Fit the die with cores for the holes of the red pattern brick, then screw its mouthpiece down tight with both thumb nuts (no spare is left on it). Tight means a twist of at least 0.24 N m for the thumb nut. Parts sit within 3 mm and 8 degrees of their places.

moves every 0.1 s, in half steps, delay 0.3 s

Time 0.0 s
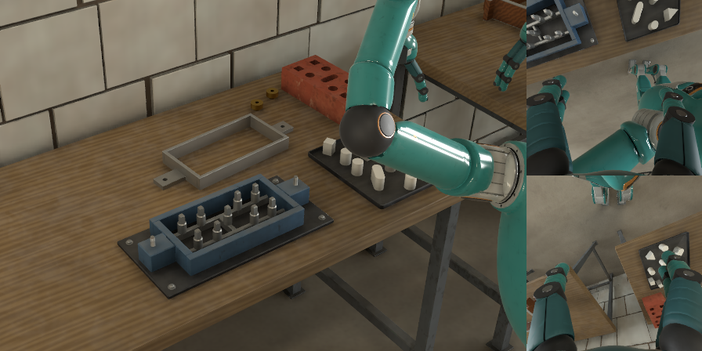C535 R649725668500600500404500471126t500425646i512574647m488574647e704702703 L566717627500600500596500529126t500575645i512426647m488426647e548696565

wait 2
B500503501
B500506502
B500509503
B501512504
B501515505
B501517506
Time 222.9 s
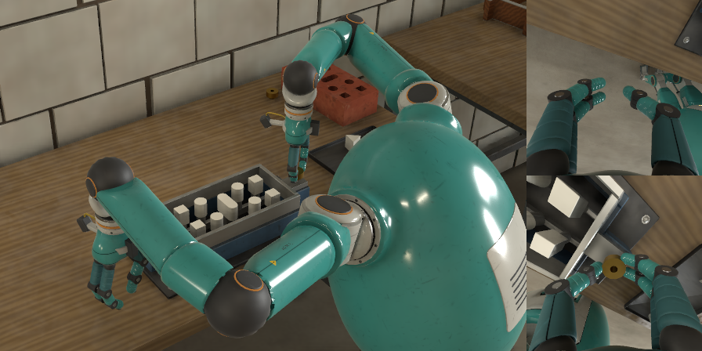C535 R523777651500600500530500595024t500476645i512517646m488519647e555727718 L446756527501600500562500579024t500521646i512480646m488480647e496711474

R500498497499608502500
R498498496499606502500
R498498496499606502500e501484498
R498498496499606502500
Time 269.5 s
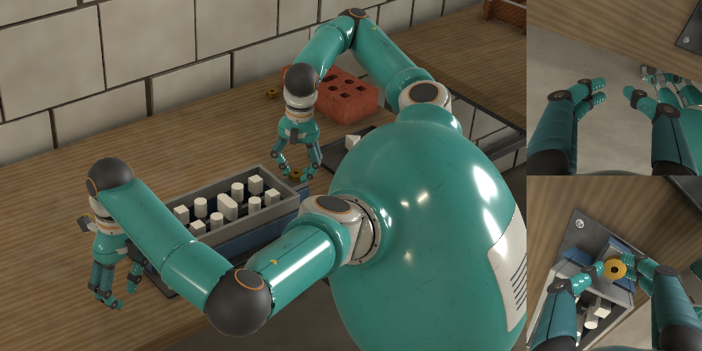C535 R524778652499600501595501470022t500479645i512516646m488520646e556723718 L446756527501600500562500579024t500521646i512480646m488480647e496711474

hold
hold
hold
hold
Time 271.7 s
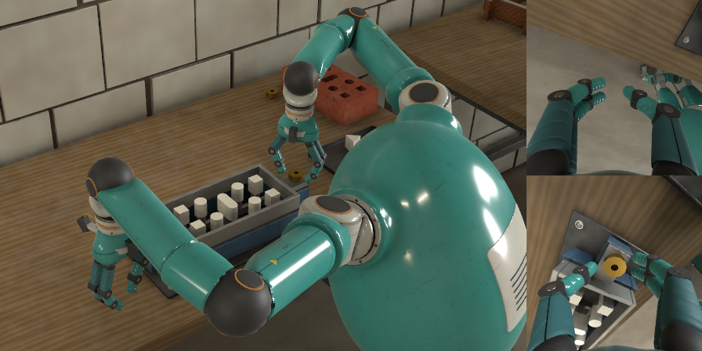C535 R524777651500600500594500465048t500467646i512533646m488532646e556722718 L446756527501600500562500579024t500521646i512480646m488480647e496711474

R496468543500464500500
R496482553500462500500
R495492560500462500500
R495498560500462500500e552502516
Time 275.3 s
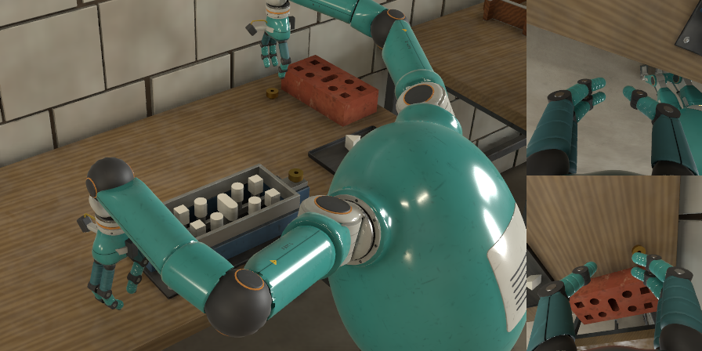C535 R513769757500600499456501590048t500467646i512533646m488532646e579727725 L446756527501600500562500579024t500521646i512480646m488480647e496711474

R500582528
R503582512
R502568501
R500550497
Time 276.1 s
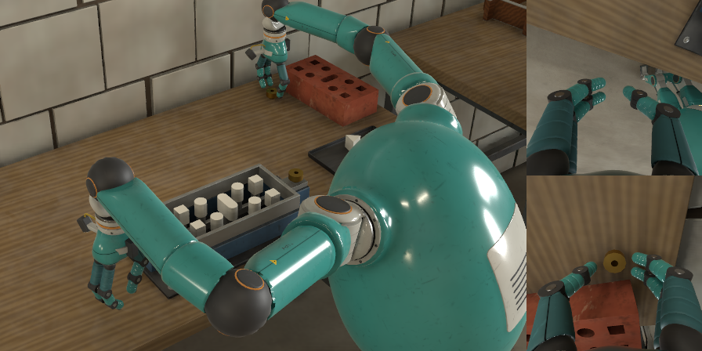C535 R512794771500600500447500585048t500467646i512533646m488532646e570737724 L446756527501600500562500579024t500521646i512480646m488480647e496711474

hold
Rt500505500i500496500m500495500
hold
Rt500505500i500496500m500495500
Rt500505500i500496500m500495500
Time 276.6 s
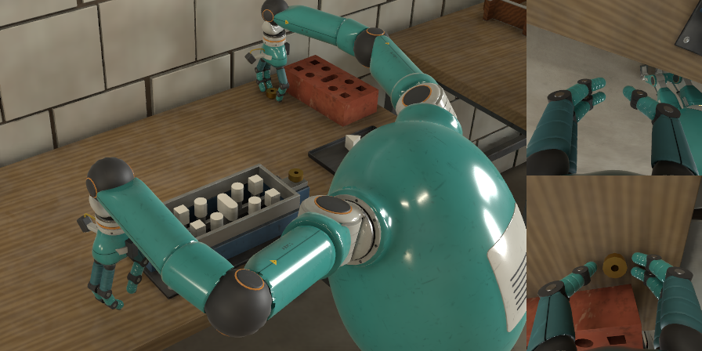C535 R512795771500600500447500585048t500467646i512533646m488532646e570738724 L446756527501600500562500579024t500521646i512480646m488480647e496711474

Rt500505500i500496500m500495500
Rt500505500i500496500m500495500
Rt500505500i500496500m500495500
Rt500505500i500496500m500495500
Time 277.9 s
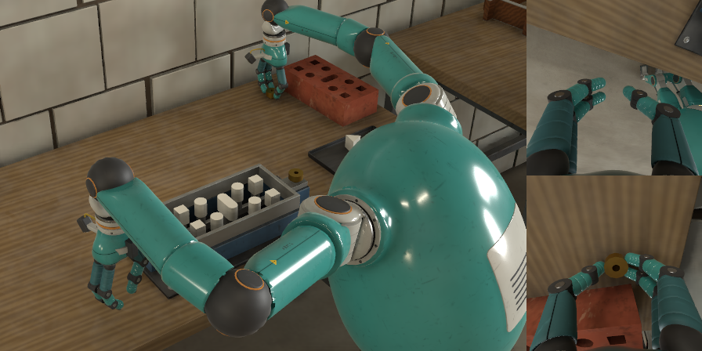C535 R512795771500600500447500585024t500480645i512523646m488520646e570738724 L446756527501600500562500579024t500521646i512480646m488480647e496711474

hold
R500492500
R499482502t500509497i500492498m500492498
R499464502500498500500
R500448497
R498426493500496500500t500510497m500491497
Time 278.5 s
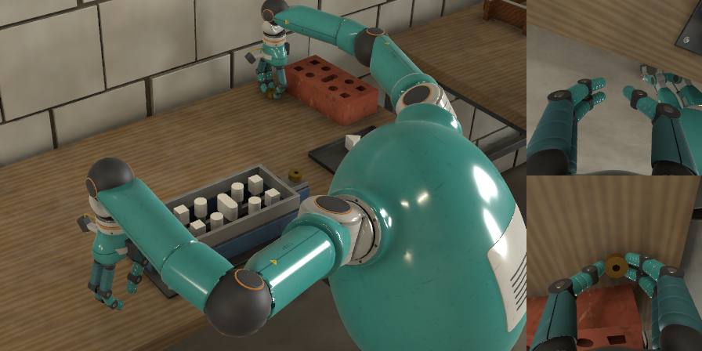C535 R512795771500600500447500585024t500480645i512523646m488520646e570738724 L446756527501600500562500579024t500521646i512480646m488480647e496711474

R496414486500494500500t500512496i500491498m500490497
R489412468500494500500i500490498
R483422451498494499500i500490497
R475444432498494499500
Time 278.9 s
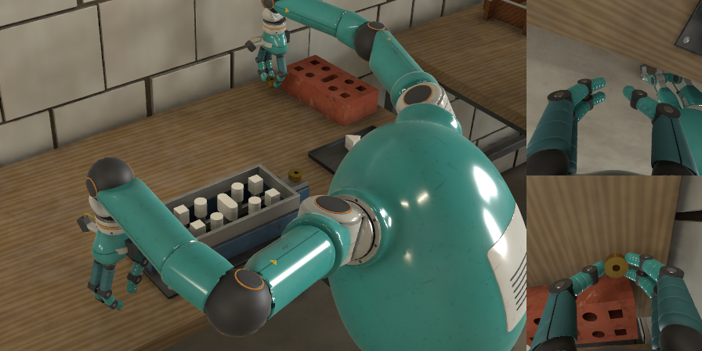C535 R511784771500600500445500584024t500480645i512523646m488520647e570733724 L446756527501600500562500579024t500521646i512480646m488480647e496711474

R469466417500494500500
R466486411
R466496408e498496499
R466500408
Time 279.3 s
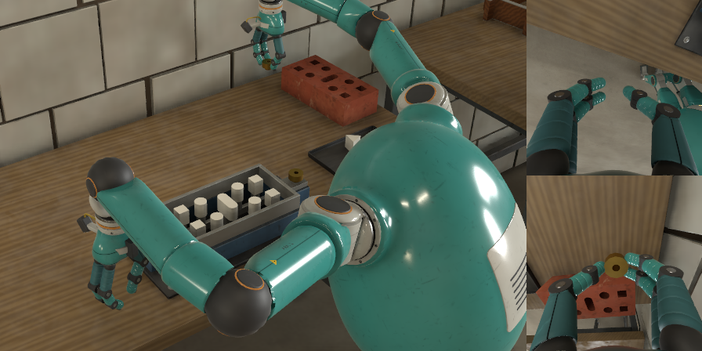C535 R507767758500600500441500581024t500480645i512522646m488520646e571726724 L446756527501600500562500579024t500521646i512480646m488480647e496711474

R466498408
R467500407
R469496408
R469496408
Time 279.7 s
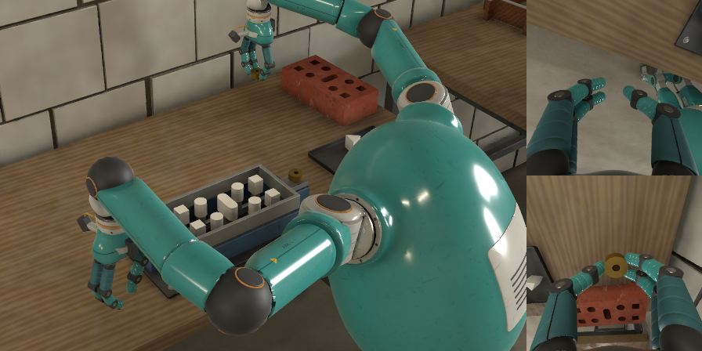C535 R501766741500600501440499580023t500480645i512522646m488520646e571726724 L446756527501600500562500579024t500521646i512480646m488480647e496710474

R469496408e469486491
R469496411
R470496412
R467492410
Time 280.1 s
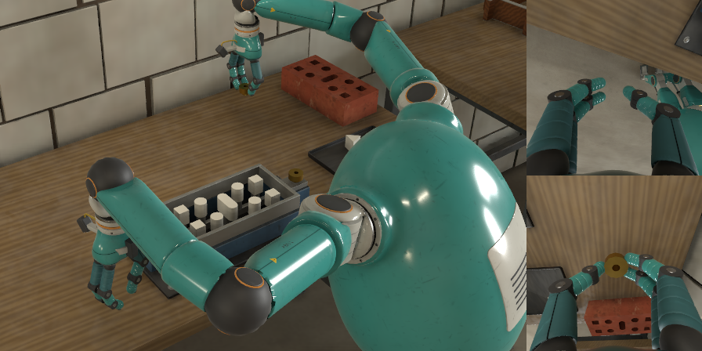C535 R493765719500600500440500580023t500480645i512522646m488520646e564725722 L446756527501600500562500579024t500521646i512480646m488480647e496711474

R470498409
R471500408e456484475
R471498408e454474471
R469496411
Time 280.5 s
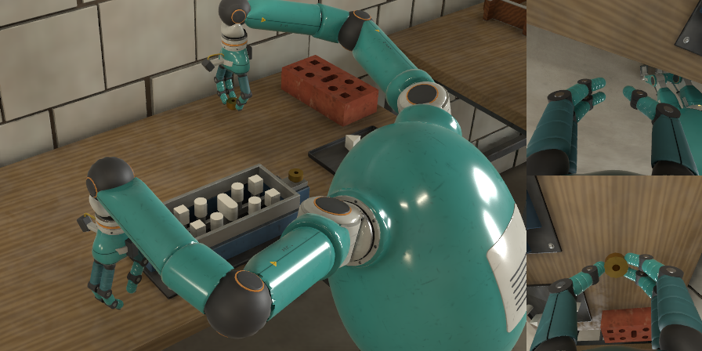C535 R486765699500600500440500580023t500480645i512522646m488520646e554725718 L446756527501600500562500579024t500521646i512480646m488480647e496711474

R469500411498498499500
R467496410
R470498409499500502500
R470498412
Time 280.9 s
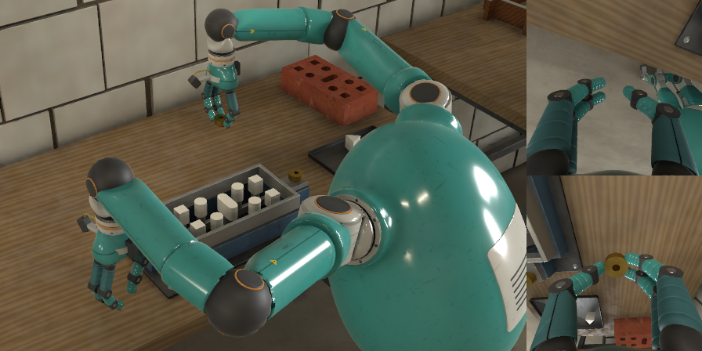C535 R481765682500600500440500580023t500480645i512522646m488520646e547722713 L446756527501600500562500579024t500521646i512480646m488480647e496711474

R469496411
R469496408e448488440
R470496404
R470498407
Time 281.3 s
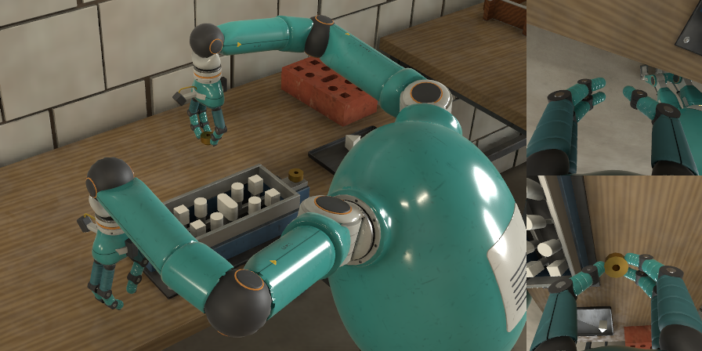C535 R473764660500600500440500580023t500480645i512522646m488520646e531721701 L446756527501600500562500579024t500521646i512480646m488480647e496711474

R469502411
R466496414
R466494411
R464496410
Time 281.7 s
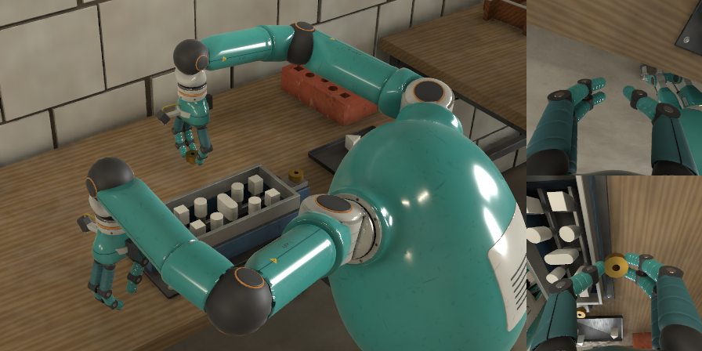C535 R467764642500600500440500580023t500480645i512522646m488520646e523720690 L446756527501600500562500579024t500521646i512480646m488480647e496710474

R466496408
R467496407
R467498407
R470504412
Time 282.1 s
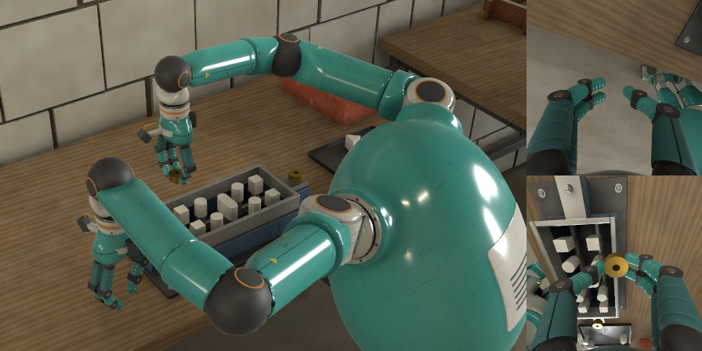C535 R459763621501600500440500580023t500480645i512522646m488520646e513718667 L446756527501600500562500579024t500521646i512480646m488480647e496710474

R476508424
R484510446
R489512466
R494510485
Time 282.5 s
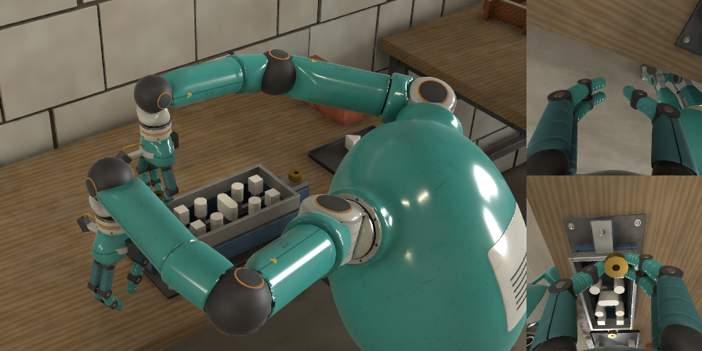C535 R453763604501600500440501580023t500480645i512522646m488520646e510717650 L446756527501600500562500579024t500521646i512480646m488480647e496710474

R498506496
hold
hold
hold
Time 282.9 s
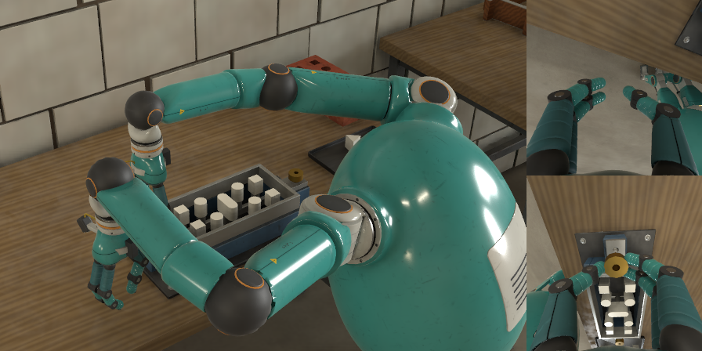C535 R450765595500600500440500580023t500480645i512522646m488520646e510718639 L446756527501600500562500579024t500521646i512480646m488480647e496710474

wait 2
R500502500
R500508500
R500512500
R500512503
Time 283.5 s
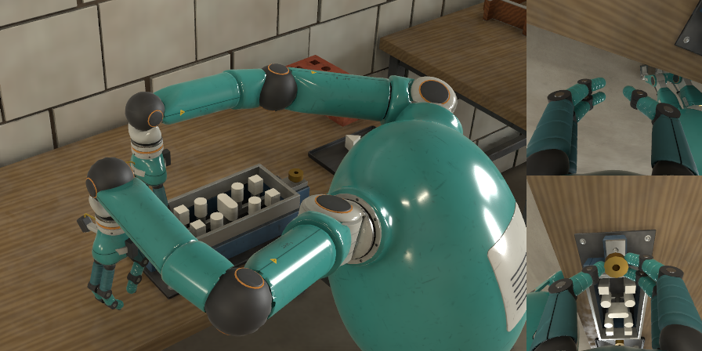C535 R450766595500600500440500580023t500480645i512522646m488520646e510718639 L446756527501600500562500579024t500521646i512480646m488480647e496710474

R500510503
R500510500
R501510498
R501510498
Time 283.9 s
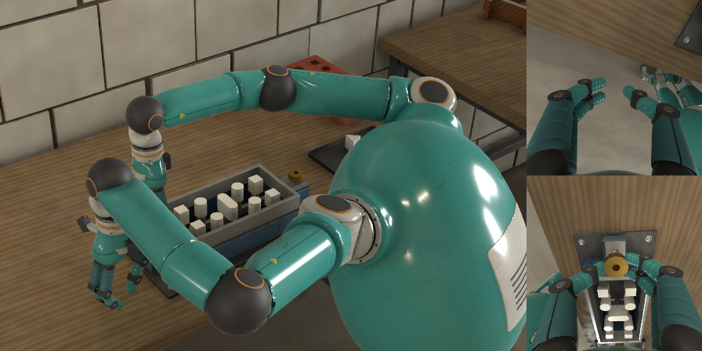C535 R450768596500600500440500580023t500480645i512522646m488520646e510719640 L446756527501600500562500579024t500521646i512480646m488480647e496710474

R500510500
R500510500
R501512498
R501512498
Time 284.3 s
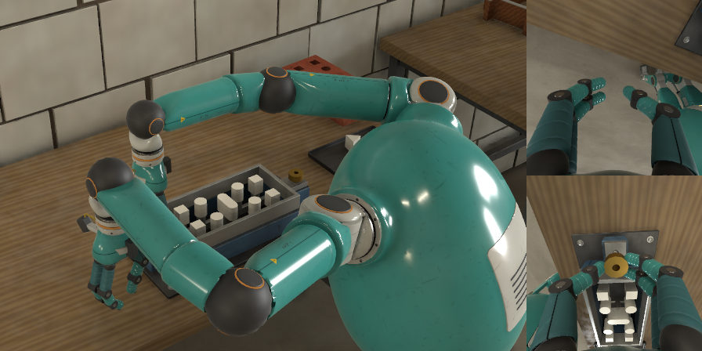C535 R450770595500600500440500580023t500480645i512522646m488520646e510721640 L446756527501600500562500579024t500521646i512480646m488480647e496710474

R500510500
R499510502
R500510500
R500510500
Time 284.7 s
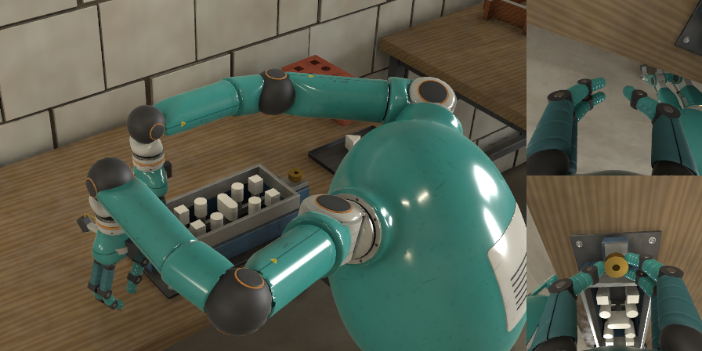C535 R450773595500600500440500580023t500480645i512522646m488520646e509722641 L446756527501600500562500579024t500521646i512480646m488480647e496710474

R500508500
hold
R500504500
R500504500
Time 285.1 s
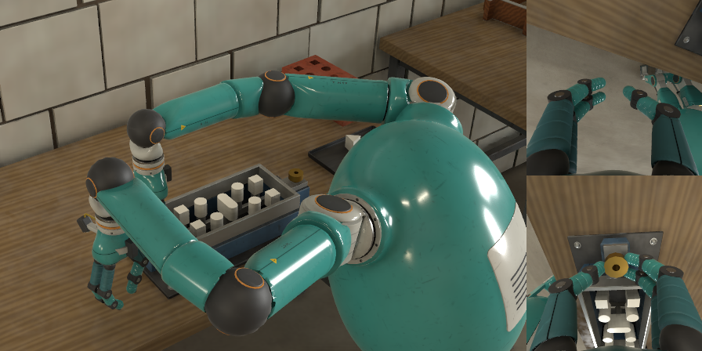C535 R450775595500600500440500580023t500480645i512522646m488520646e509723641 L446756527501600500562500579024t500521646i512480646m488480647e496710474

R500504500
R501504498
R501504498
R500504500
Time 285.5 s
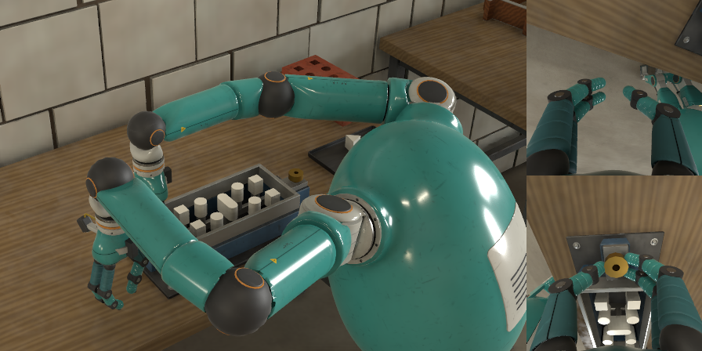C535 R450776595500600500440500580023t500480645i512522646m488520646e509724641 L446756527501600500562500579024t500521646i512480646m488480647e496710474

R500504500
R500506500
R500500500
hold
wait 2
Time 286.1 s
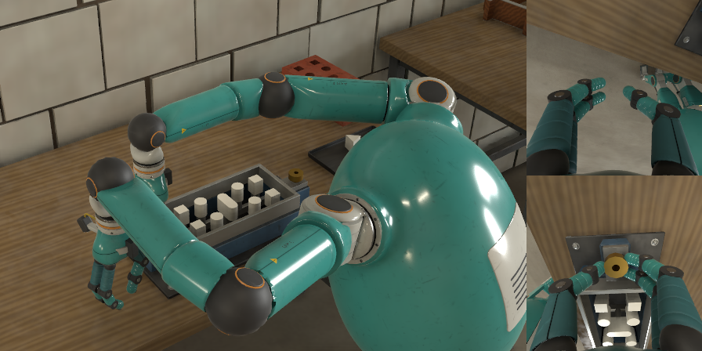C535 R450777595500600500440500580023t500480645i512522646m488519646e509724642 L446756527501600500562500579024t500521646i512480646m488480647e496710474

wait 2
R501500498500504500500
R500500497500510500500
R500502497500520500500
R500502497500530500500
R498500499500536500500
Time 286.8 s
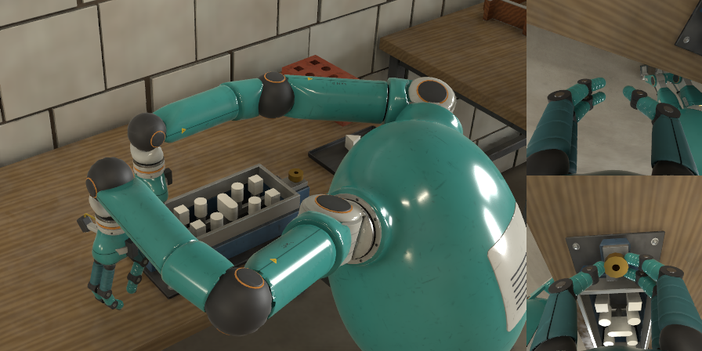C535 R450777595500600500442500581023t500480645i512522646m488519646e509724642 L446756527501600500562500579024t500521646i512480646m488480647e496710474

R498502499498540499500
R498502499498540499500
R498500499500540500500
R498502499500538500500t500511497i500490497
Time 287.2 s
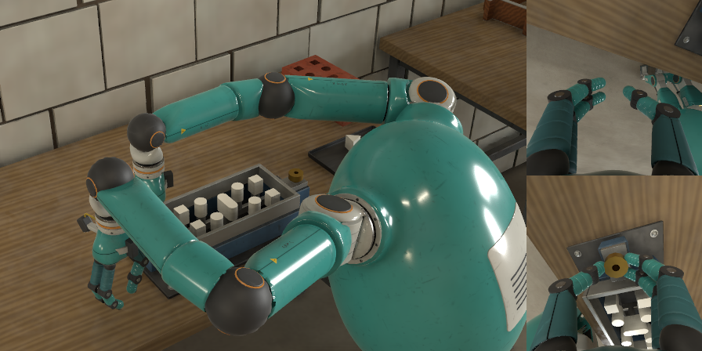C535 R450777595500600500462500592023t500480645i512522646m488519646e509724641 L446756527501600500562500579024t500521646i512480646m488480647e496710474

R498502499500538500500
R498500499500540500500
R498502499500540500500
R498502499500538500500
